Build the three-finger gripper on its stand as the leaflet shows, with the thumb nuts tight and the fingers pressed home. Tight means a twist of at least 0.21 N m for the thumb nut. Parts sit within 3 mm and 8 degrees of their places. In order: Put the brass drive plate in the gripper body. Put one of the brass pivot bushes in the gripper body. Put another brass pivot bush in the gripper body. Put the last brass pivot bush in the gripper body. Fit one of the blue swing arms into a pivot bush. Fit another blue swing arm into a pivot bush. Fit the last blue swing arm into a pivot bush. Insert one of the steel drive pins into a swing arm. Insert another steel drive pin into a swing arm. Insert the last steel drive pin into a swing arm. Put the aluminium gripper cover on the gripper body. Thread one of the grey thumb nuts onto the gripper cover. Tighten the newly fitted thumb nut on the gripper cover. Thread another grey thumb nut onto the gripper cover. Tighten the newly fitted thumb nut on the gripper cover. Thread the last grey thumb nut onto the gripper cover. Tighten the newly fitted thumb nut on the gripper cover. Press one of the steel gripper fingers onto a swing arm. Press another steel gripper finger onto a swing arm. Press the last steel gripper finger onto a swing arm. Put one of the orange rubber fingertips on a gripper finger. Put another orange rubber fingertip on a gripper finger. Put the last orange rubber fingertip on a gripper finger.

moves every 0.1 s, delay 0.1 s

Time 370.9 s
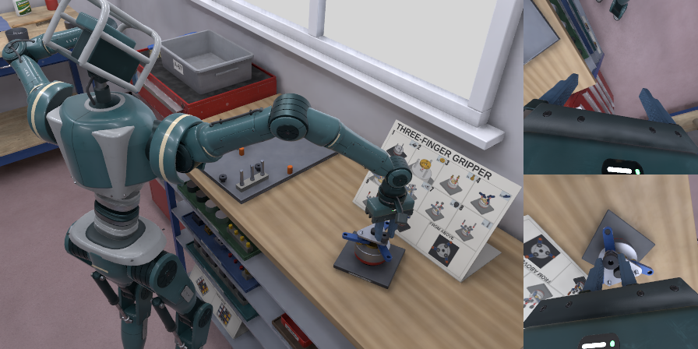C537 R576727479501600500403501474026e511635478 L375690620500600500400500505110e302655617

R501500500500502499500
R501500500500503499500
R501500500500503499500
R501500500500503499500
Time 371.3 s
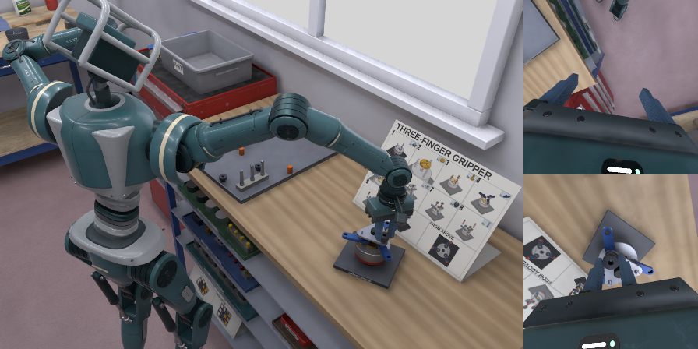C537 R576727479501600500403501476026e511635478 L375690620500600500400500505110e302655617

R501500500500503499500
R500500500500504499500
hold
R501500500501503500500
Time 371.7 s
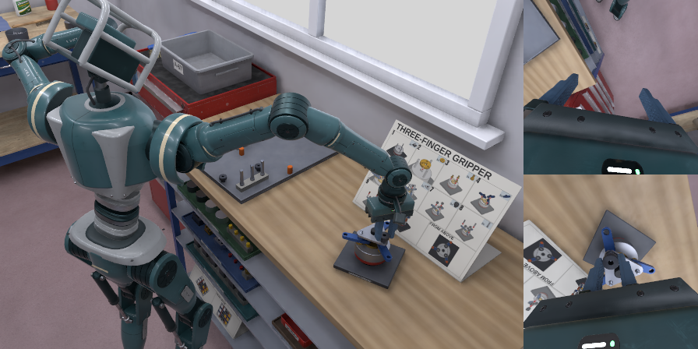C537 R576727479501600500402501480026e511634479 L375690620500600500400500505110e302655617

R501499500501503500500
R501499500500503499500
R501499500500503499500
R501499500500503499500
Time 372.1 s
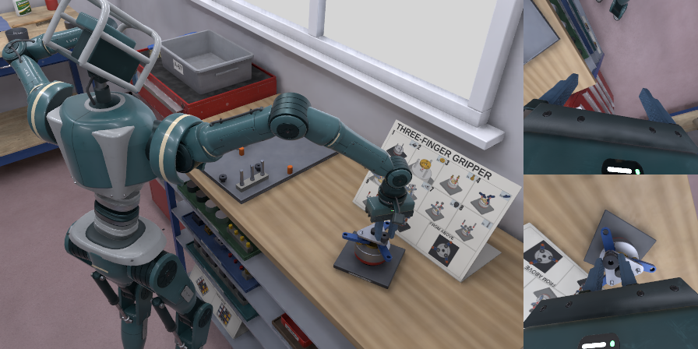C537 R576727479501600500402501482026e511634479 L375690620500600500400500505110e302655617

R501499500500503499500
hold
R500499500500502499500
hold
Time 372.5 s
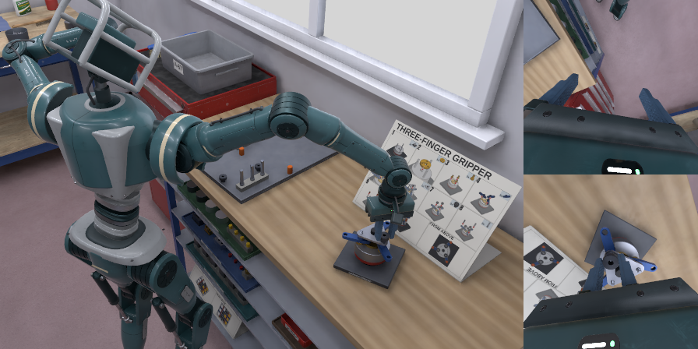C537 R576727479501600500401501485026e511634479 L375690620500600500400500505110e302655617

hold
R500499500500502500500
hold
R501500500500503500500
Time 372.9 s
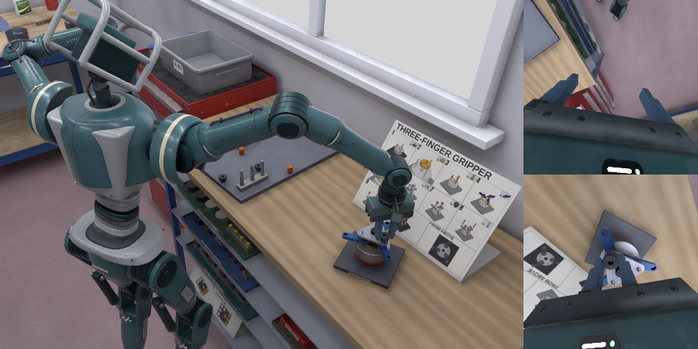C537 R576727479501600500401501487026e511634479 L375690620500600500400500505110e302655617

R500500500500504500500
hold
R500500500500502499500
R500500500500502499500
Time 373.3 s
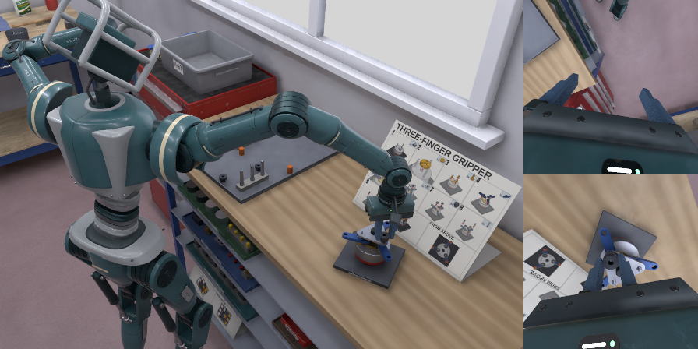C537 R576727479501600500401501489026e511634479 L375690620500600500400500505110e302655617

R500500500500502500500
R500500500500502500500
hold
R500500500500502500500
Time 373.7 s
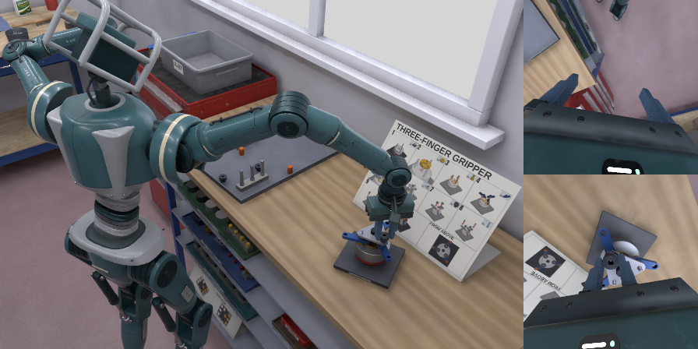C537 R576727479501600500400501491026e511634479 L375690620500600500400500505110e302655617

hold
hold
R500500500500502500500
hold
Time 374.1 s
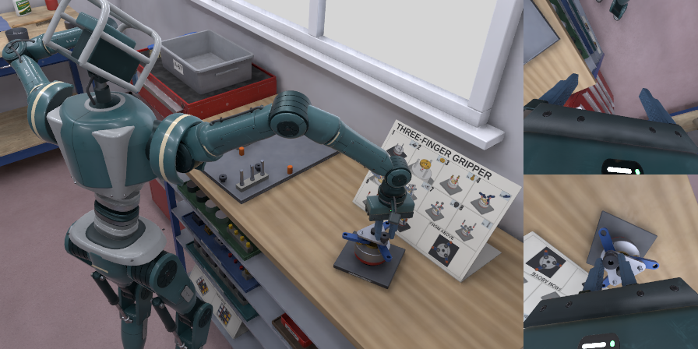C537 R576727479501600500400501492026e511634480 L375690620500600500400500505110e302655617

hold
R500500500500502500500
hold
R500500500500503500500
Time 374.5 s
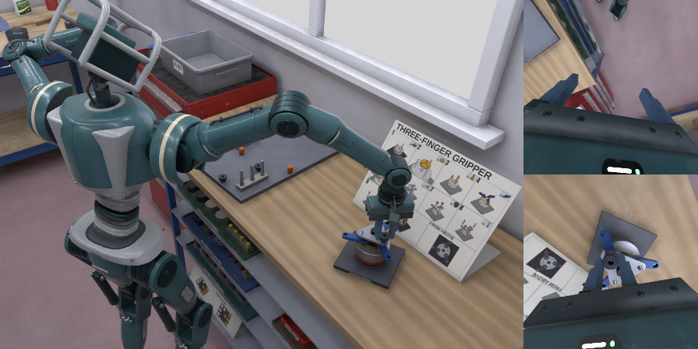C537 R576727479501600500400501493026e511634480 L375690620500600500400500505110e302655617

hold
hold
hold
hold
hold
